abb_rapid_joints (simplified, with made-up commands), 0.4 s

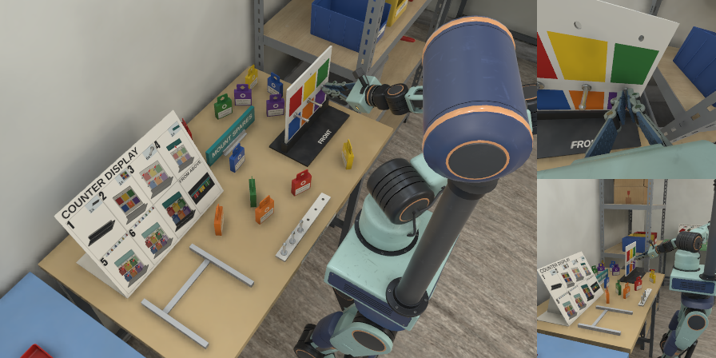R joints 122 76 64 120 -8 -10 -107, 414 -440 964, 86 -24 -46, -2 -90 44, 6. Torso joints 416. Base. Camera -75 672 2018, 34 -52 -79, -84 -55 0
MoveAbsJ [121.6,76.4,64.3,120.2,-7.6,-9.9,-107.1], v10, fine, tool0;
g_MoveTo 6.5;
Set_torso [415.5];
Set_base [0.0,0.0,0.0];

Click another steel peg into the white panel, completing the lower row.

MoveAbsJ [119.5,74.7,64.2,113.7,-0.9,2.4,-99.7], v80, fine, tool0;
g_MoveTo 0.0;
Set_base [0.1,0.0,0.0];
